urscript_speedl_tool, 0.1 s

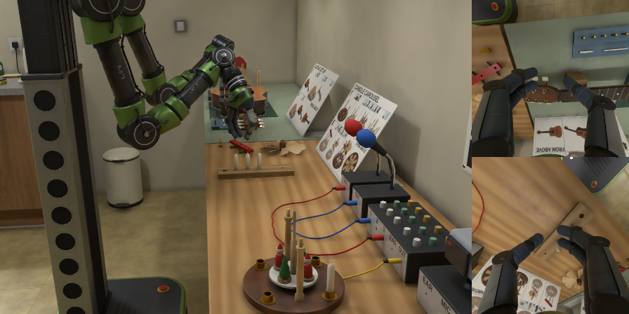R 12 407 1466, 2 100 0, -74 1 68, 21, tips 0 -19 146, 12 19 146, -12 19 147. L -51 403 2080, 0 100 0, 11 0 99, 40, tips 0 29 146, 12 -28 147, -12 -28 147. Base. Camera 576, -1 31 95, 100 2 0

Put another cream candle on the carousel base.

speedl(in_tool([-0.106, 0.146, 0.072, -0.02, -0.03, -0.19]), a=5) # right
rq_move(210) # right
set_thumb([0.000, 0.000, 0.000]) # right
set_index([0.000, 0.000, 0.000]) # right
set_middle([0.000, 0.000, 0.000]) # right
speedl(in_tool([0.000, 0.000, 0.000, 0.00, 0.00, 0.00]), a=5) # left
rq_move(174) # left
set_thumb([0.000, 0.000, 0.000]) # left
set_index([0.000, 0.000, 0.000]) # left
set_middle([0.000, 0.000, 0.000]) # left
set_base([0.000, 0.000, 0.00])
